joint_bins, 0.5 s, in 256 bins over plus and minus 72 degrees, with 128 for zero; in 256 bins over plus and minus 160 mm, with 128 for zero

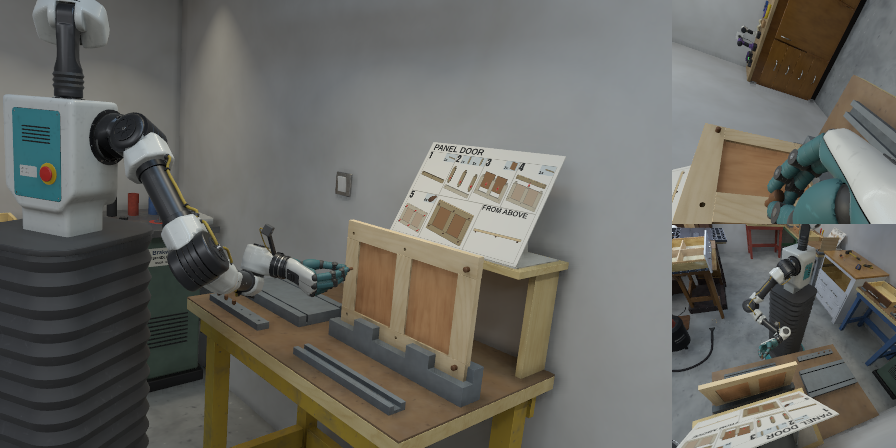R joints -30 44 104 -41 -96 -137, 246 -609 239, 57 -81 14, -72 -58 -37, 0, tips 15 40 124, 24 59 126, 6 51 124, -10 43 56, -22 42 51. Torso joints 460. Base. Camera -1019 -1048 607, 92 34 -19, 36 -93 8

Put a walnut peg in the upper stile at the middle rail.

107 147 109 109 132 117 0 128 128 128 128 128 128 128 130 129 128 128 128 128 128 128 128 128 128 128
